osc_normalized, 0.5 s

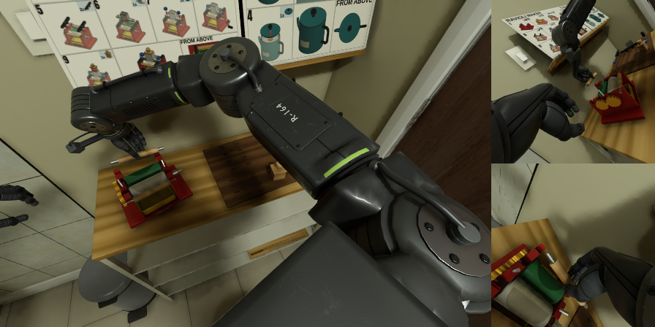R 627 -54 164, -22 -20 -95, 98 -5 -21, 10, tips 13 27 104, 17 50 105, 3 50 105, -10 45 102, -23 45 92. L 569 185 199, 23 -39 -89, -45 77 -45, 20, tips 12 -23 104, 18 -56 105, 3 -55 105, -10 -56 102, -23 -58 92. Base. Head -38 50. Camera 116 -46 606, 51 -40 -76, -62 -79 0

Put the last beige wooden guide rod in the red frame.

[0.077, 0.028, -0.150, 0.006, 0.011, 0.009, 1.00, 0.000, 0.000, 0.000, 0.000, 0.000, 0.000, 0.000, 0.000, 0.000, 0.003, -0.008, 0.001, 0.000, 0.000, 0.000, -0.001, -0.003, 0.001, 0.000, 0.000, 0.000, 0.50, 0.000, 0.000, 0.000, 0.000, 0.000, 0.000, 0.000, 0.000, 0.000, 0.000, 0.000, 0.000, 0.000, 0.000, 0.000, 0.000, 0.000, 0.000, 0.000, 0.000]
